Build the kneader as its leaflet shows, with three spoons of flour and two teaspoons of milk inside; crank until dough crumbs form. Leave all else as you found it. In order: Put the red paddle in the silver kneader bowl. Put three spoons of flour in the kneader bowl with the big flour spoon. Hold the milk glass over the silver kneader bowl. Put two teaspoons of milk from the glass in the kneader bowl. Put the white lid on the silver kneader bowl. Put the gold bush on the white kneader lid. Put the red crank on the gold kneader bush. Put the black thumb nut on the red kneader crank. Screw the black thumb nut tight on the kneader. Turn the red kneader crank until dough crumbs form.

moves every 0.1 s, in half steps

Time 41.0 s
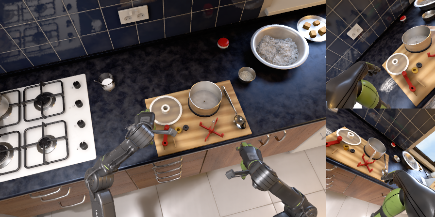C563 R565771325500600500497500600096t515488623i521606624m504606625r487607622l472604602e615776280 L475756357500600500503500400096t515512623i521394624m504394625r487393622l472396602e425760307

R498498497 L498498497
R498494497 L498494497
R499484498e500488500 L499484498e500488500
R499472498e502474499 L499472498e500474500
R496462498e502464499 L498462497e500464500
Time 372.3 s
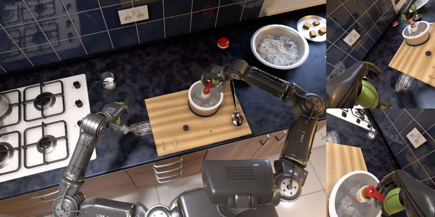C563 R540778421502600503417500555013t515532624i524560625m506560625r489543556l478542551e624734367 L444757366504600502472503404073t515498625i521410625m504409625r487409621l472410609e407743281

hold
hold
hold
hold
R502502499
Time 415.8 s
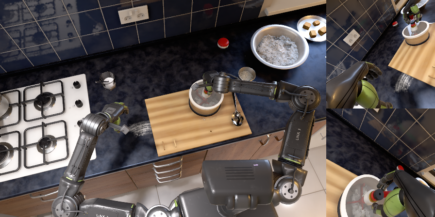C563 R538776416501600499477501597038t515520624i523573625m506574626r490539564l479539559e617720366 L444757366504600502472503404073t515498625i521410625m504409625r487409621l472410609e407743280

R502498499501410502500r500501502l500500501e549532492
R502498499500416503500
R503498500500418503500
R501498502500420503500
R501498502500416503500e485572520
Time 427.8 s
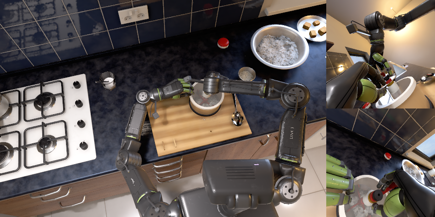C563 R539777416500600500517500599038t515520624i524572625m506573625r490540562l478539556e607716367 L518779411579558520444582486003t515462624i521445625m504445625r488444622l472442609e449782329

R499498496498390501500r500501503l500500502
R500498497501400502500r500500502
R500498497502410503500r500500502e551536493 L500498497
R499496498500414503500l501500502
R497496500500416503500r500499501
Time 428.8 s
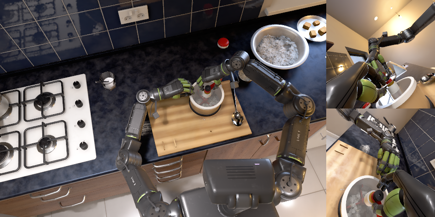C563 R539776416500600499400500498038t515520624i524573625m506573625r490540566l479539559e617743371 L518779411579558520444581486003t515462624i521444625m504445625r488444622l472442609e450781329

R499500496501414502500t500511500i500490500m500489500
R499498496501456502500t500512500i500489500m500488500
R499496496502510499500t500506500i500495500m500495500
R502496496500566497500t500505499i499500500m500499499r500500499
R503498498500594497500t501511497i499498499m500496498r500500497l500500497e579492476
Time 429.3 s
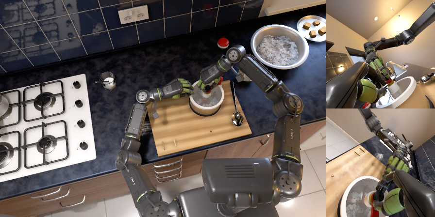C563 R539776416500600500402500481023t515528625i524565625m506566626r490540566l479539559e613745372 L518779411579558520444582486003t515462624i521445625m504445625r488444622l472442609e450781329

R502498499500598500500t502514496i499495498m500493497
R499496498500594500500t502512496r500500497
R499496498500590500500t501512496i499493498m500490496r500500497l501501498
R499498498501588502500t501512497l501501498
R499496498503590500500m499491497r500500497l501501498
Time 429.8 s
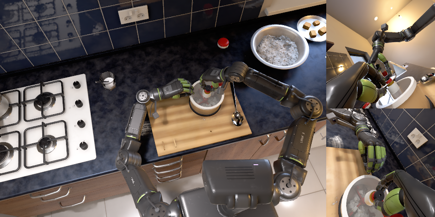C563 R539777416500600499422500563020t515530624i523564625m507566625r490540561l479540555e625739367 L518779411579558520444582486003t515462624i521445625m504445625r488444622l472442609e449782329

R500496497502594499500l500500498
R500496497500600500500r500501497l500500498
R500496500500606500500
R502498499499608498500t502512497m500490497r500501498l500501498
R502498499499608498500
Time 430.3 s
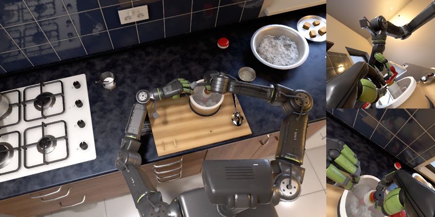C563 R539777416499600499507501600020t515530624i524564625m506566625r490541558l479541552e612733371 L518779411579558520444582486003t515462624i521445625m504445625r488444622l472442609e449782329

R503498498499610498500e400482515
R502498496499610498500t501513496m500492497r499501499e396460503
R502498496500608497500e394444490
R504498495500608497500e393450481
R504496495502592499500r500502499e407468480
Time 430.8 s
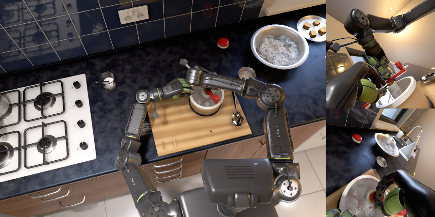C563 R539777417500600499589500545020t515529624i524564625m506565625r490542556l478541551e585722371 L518779411579558520444582486003t515462624i521445625m504445625r488444622l472442609e449782329

R502496496500550500500
hold
hold
hold
hold
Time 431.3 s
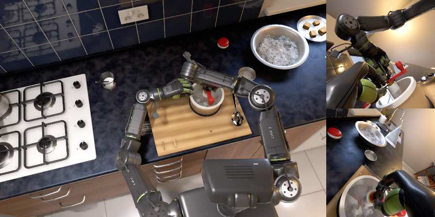C563 R539776416500600500597500524020t515529624i524564625m506565625r490543556l478541551e579721370 L518779411579558520444582486003t515462624i521445625m504445625r488444622l472442609e449782329

hold
hold
hold
hold
hold
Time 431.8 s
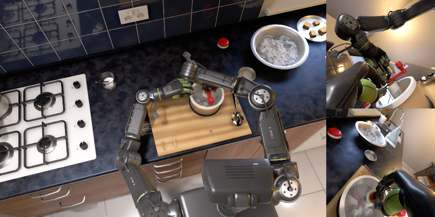C563 R539776416500600500597500525020t515529624i524564625m506565625r490543556l478541551e579721370 L518779411579558520444582486003t515462624i521445625m504445625r488444622l472442609e449782329

hold
hold
hold
hold
hold
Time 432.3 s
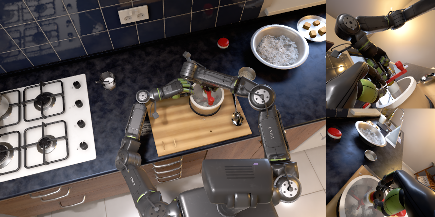C563 R539776416500600500597500525020t515529624i524564625m506565625r490543556l478541551e579721370 L518779411579558520444582486003t515462624i521445625m504445625r488444622l472442609e449782329

hold
hold
hold
hold
hold
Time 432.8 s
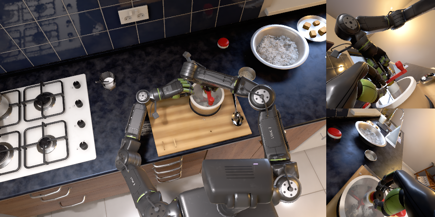C563 R539776416500600500597500524020t515529624i524564625m506565625r490543556l478541551e579721370 L518779411579558520444582486003t515462624i521445625m504445625r488444622l472442609e449782329

hold
hold
Ri499495499
R502498496500500500500t501506499i500498500m500496499
R502498496500494500500t500499500i500501500m500501500
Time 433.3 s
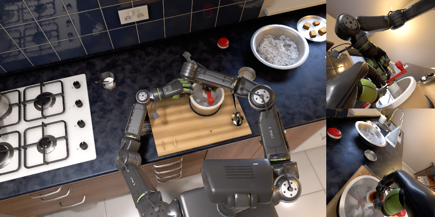C563 R539776416500600500597500524021t515529624i524564625m506565626r490543556l478541551e579721370 L518779411579558520444582486003t515462624i521445625m504445625r488444622l472442609e449782329

R502498496500456500500t500498500i500502500m500502500
R502498496500414503500t500496500i500504500m500504500e569472500
R503498498500394503500t499493500i500508500m500507500r500498502l500499502
R503498498500390500500t499493500i500507500r500499504l501497503
R500498497500390500500t500496500i500504500m500503500r500497504l500498505e597498492
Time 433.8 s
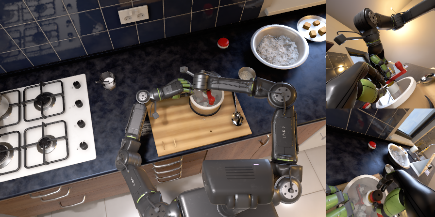C563 R539776416500600499554500584036t515522624i524572625m506573626r490542558l478540553e597716369 L518779411579558520444582486003t515462624i521445625m504445625r488444622l472442609e449782329

R499498498501390502500t500499500r500499505
R499498498500390503500r500500504l500500502e598522489
R499498498500394503500r500500504l501500502
R500496497501402502500r500500502
R502498499501410502500r500500502l501500502
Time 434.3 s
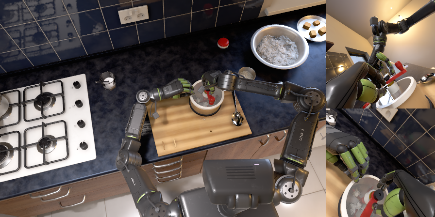C563 R539776416501600500458501591038t515520624i524573625m506573626r490540564l479539558e621722366 L518779411579558520444582486003t515462624i521445625m504445625r488444622l472442609e449781329

R500498500500416503500r500500502l500500502
R500498500500420503500e515538504
R500496500498420501500e498546511
R499496498500414500500e479570522
R499500498501408502500e459586529
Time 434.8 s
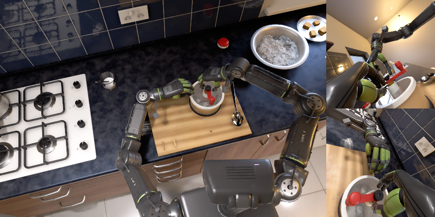C563 R539776416501600500406501533038t515521624i524573625m506573626r490540566l478539560e624735367 L518779411579558520444582486003t515462624i521445625m504445625r488444622l472442609e449782329

R502500499500404500500e433572531
R500502497500396500500
R498500494500412500500t500511500i500490500m500488500
R497494495500456500500t500512500i500489500m500487500
R499496496502510499500t500511500i500489500m500492499
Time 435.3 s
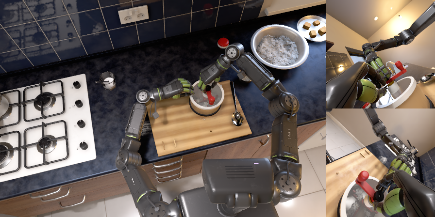C563 R539776416499600499409499460023t515527625i524566625m507565626r490540566l478539560e607744374 L518779411579558520444582486003t515462624i521445625m504445625r488444622l472442609e449781329

R502498499502558499500t500505498i499499499r500500499
R503498498500586500500t501514495i499498498m499494496r500500497l501501498e573492482
R500498497500596500500t504522492i498494497m499489494
R499498498500594500500i499493498m499488495r500500497l501500497
R499496498500586500500t503520493i499491498m500486495r500500497l500500498
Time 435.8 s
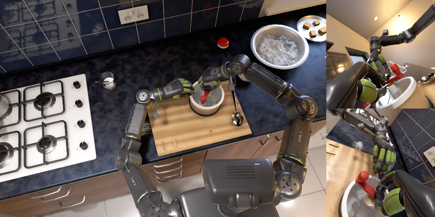C563 R539777416500600499405500531020t515530624i523564624m506566625r490540563l479540557e623742369 L518779411579558520444581486003t515462624i521445625m504445625r488444622l472442609e449781329

R499496498500578500500r500500497l500500498
R499496498500574500500r500500497l500500498
R499496498500572500500t501517495i499493498m499488496r500500497l501501498e493474500
R499496496502576499500t501513496i499495498m499490496l501501498
R500496497502578499500r500501497l500501498
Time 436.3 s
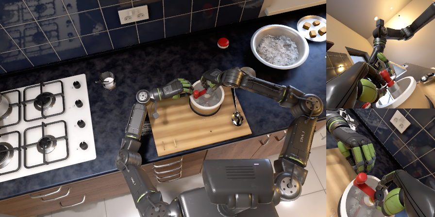C563 R539777416500600500449500586020t514530624i524563625m507566626r490540559l479540554e623736368 L518779411579558520444582486002t515462624i521445625m504445625r488444622l472442609e449781329

R502496499500582500500m499489496l500500498
R502496499500586500500t505516495m499488495l500501498e440478516
R502498499500588500500t506518495i498494499m499487495r499501499
R500496497499592498500t508521493i498493498m499486494l500501499
R500496497499594498500r500502499e411486512 Li500497501
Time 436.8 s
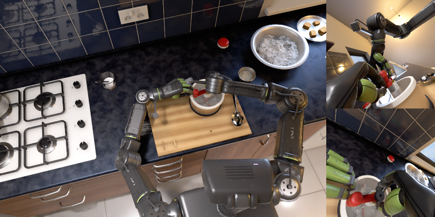C563 R539776416500600500527500596019t510530623i524562624m506566626r490542556l478542551e607731372 L517779411579558520444582486001t515462624i521448624m504445625r488444622l472442609e449782329

R500498497499592498500t510521493e411468502
R501498494500592500500t511521493e409454494 Li500495502
R503498493500576500500e424462490
R501498492500538500500t506517494i499497499m499482493 Lm500499501
R500500493497510500500t501513496
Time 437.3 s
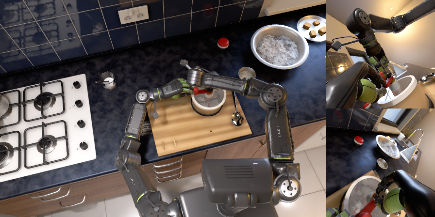C563 R539776417500600501582499557008t520539621i522557623m506567626r490543556l478542551e589723372 L518779411579558520444582486003t515462624i521444626m504445625r488444622l472442609e449782329

Rt497508498i500498500m499480492
Rt496507498i500497500m500481493
hold
Rt496509497m500483493 Li501498500
Rt496510496i500499499m498482492
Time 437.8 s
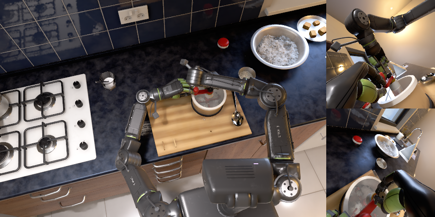C563 R540776417501600500583499556007t520538622i522555623m507566626r490543556l478542551e588723372 L518779411579558520444582486003t515462624i521445626m504445625r488444622l472442609e449782329

hold
hold
Rt496508497
hold
Li500497501
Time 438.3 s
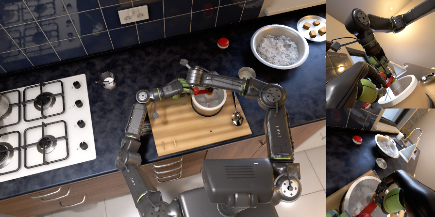C563 R539776417501600500583499556007t519538622i522554622m505566626r490543556l478542551e588723372 L518779411579558520444582486003t515462624i521445625m504444626r488444622l472442609e449782329

Rt495508497i500501500
hold
Li500497501
hold
Lm500501499
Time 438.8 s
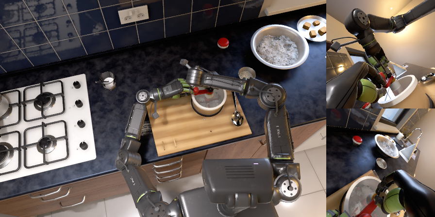C563 R539776417501600500583499556007t518538622i522555622m505566626r490543556l478542551e588723372 L518779411579558520444582486003t515462624i521445625m504444626r488444622l472442609e449782329

Rt494508497m500482492
hold
hold
hold
hold
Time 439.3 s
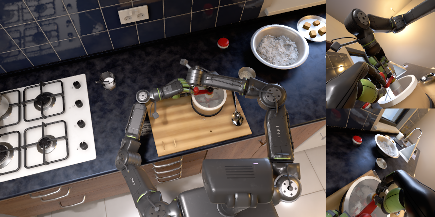C563 R539776417501600500583499556008t518538622i522555622m506566626r490543556l478542551e588723372 L518779411579558520444582486002t515462624i521445625m504445625r488444622l472442609e449782329

Rt493508497
hold
hold
Li500498501
hold
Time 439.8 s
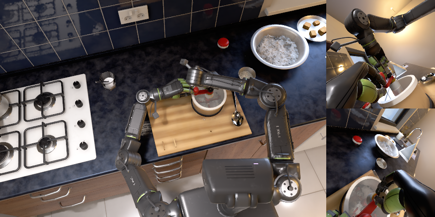C563 R539776417501600500583499556008t517537623i522555622m506566626r490543556l478542551e588723372 L518779411579558520444582486002t515462624i521445625m504445625r488444622l472442609e449782329

Rt492508497
Lm500499500
Rt492510496i500498500m500481491
hold
Li500497500
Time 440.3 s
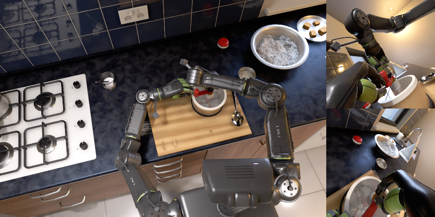C563 R539776417501600500583499556008t515536623i522553622m508565625r490543556l478542551e588723372 L518779411579558520444582486003t515462624i521444626m504444625r488444622l472442609e449782329

Li500499500
Rm497483493
Rt495513495 Li500502500
hold
R501498494t498514495i500499500m499482492
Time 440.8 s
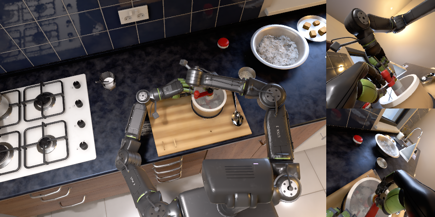C563 R539776417501600500583499556008t513535623i522553622m506564625r490543556l478542551e588723372 L518779411579558520444582486003t515462624i521444626m504444625r488444622l472442609e449782329

hold
hold
hold
hold
Rt498513496
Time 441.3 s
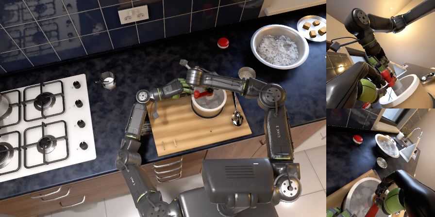C563 R539776417501600500583499556008t513535623i522552622m506564626r490543556l478542551e588723372 L518779411579558520444582486003t515462624i521445626m504444625r488444622l472442609e449782329

R501498494498496501500t498509497m500488495
R501498494498484501500t500502499m500497499e509484496
R499498496498476501500t500499500i500501500m500501500e514476492
R501498494500476503500t499497500i500504501m499503500
R501500494498480501500t499500500i500502500m500501500 L495498496
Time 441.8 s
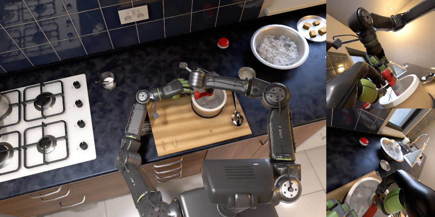C563 R539776416500600500574500567012t515533624i522553622m506566626r490543556l478542551e591719371 L518779411579558520444582486003t515462624i521445626m504444625r488444622l472442609e449782329

R500500497500486500500t499498500i500503500m500502500 L478494494
R500492500500490500500t499487500i501514502m500511499r500499502l500499501 L462494488
R502472499t500482500i501518503m500510499r500498506l501498505 L455492485
R502454496i501516502r500499504l500499504 L455492485
R500448497t501495500m500501500r500497504l500499502 L458490486
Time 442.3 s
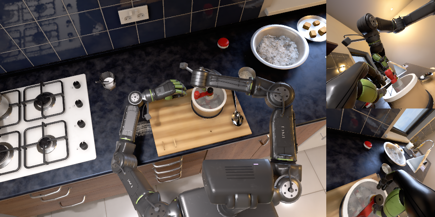C563 R539771416500600499569500572042t514517624i523571625m506576625r490541560l479540555e593717370 L508778409579558520444582486003t515462624i521445626m504444625r488444622l472442609e444781326

R500448497500498500500t501501500r500498504l501498503e497474490 L462494488496498498500t500503500i500496500m500497501r500496500l500497500
R499456491500490500500i500502500l501498503 L478506494480490490500
R500466486500478500500t500503500i500501500r500501504l500500504 L493514497463482482500t500506500i500493500m500493500r500493500l500494500e483518473
R501478477500462500500t500507500i500498500m500498499r500501501l500501501 L499518496458478479500e478520469
R502486472501448502500t500501500i500500501m500499500r500501501l500501502 L499518496458478479500t501507500i500494500m500494500r500494500l501494500
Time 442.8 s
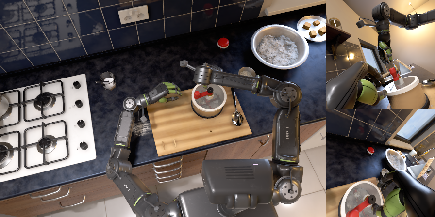C563 R539761413500600499556500583040t515520624i524575625m506576625r491540565l479539559e598712367 L502780407583553516456581461015t514468624i521438626m504438625r488438622l472436609e439784320

R500492466501442502500t500506499i500497500m500496499r500500499l501500500 L501520494458478479500i500495500m500495500r500495500l501495500
R499494464500440500500t500499500i500501500m500501500r500500501l500500501 L499520496458478479500t500507500i500494500m500494500r500494500l500493500
R497496465500440500500t500505500i500497500m500498500r499500500l500500499e555504490 L498520497459478480500t500506500i500495500m500495500r500495500
R498496467498440501500t500497501i500500501m500501501r499500501l500500501 L498518494459478480500t500507500i500494500m500494500r500494500l500494500e485512469
R500496466498440501500t500505500i500496500m500497500r500500499l500500499 L500518493458478479500t500506500i500495500m500495500r500495500l500495500
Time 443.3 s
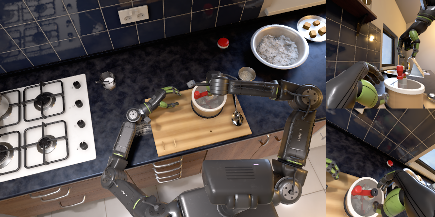C563 R538760405500600500502500600034t515524624i524573626m506574625r490540566l479539559e613712364 L502786406589543515482563424032t515477624i521430626m504430625r487429622l472427609e434789311

R499496464500440500500t500498501i500499500m500500501r500500501l500500501 L499518496458478479500t500506500i500494500m500494500r500494500l500494500
R499494464500440500500t500505499i500496499m500498499r500500499l500500499 L499520496457478481500t500505500i500494500m500494500r500494500l500494500
R499494464498440501500t500499500i500499500m501500500r500500501l500500501 L499518496459478480500t500506500i500494500m500494500r500494500l500494500
R497496465498440501500t500504499i500497499m500498499r500500499l501500500 L499518496458478479500t500506500i500494500m500494500r500494500l500494500
R498496470501448502500t500507499i500496500m500496500r500500497l501500498e529518492 L499518496458478479500t500506500i500494500m500494500r500494500l500494500
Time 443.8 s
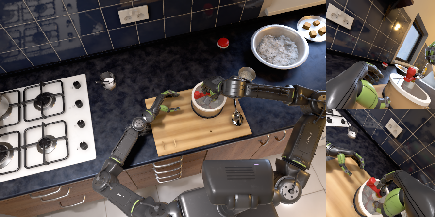C563 R537759395500600500447501585030t515526624i524569625m507572625r490540566l479539559e626719362 L502791406593532519510527404051t515486624i521420626m504420625r487420622l472417610e426782306

R500496483501472502500t500498501i500501501m500500501r500500499l501500500 L499518496459478480500t500506500i500494500m500494500r500494500l500495500
Ri500502501m500499501r500500502l500500501 L498518494463482482500
Ri500502500r500500502 L497508495479490491500
Rt500498500 L499502498493496497500
R500498497500500500500
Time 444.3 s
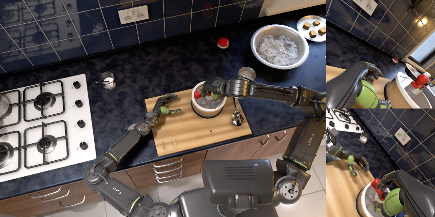C563 R536759393500600500437500577031t515524625i524569625m506570625r490540566l479539560e628720361 L501795405594526524525500403062t515492624i521414626m504414625r487414622l472412609e421769309

hold
hold
hold
L500498497
R502500499
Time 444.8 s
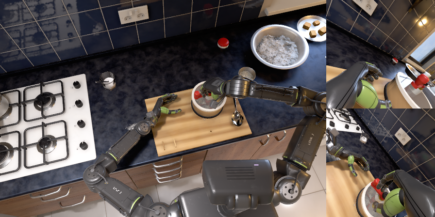C563 R536759393500600500437500577031t515524624i524570625m506570625r490540566l479539560e628720361 L502795405594526524524500403062t515492624i521414626m504414625r487414622l472412609e421769309

hold
hold
hold
Li500499500
R499498498 Lt500508500i500490498m500496499r500499500
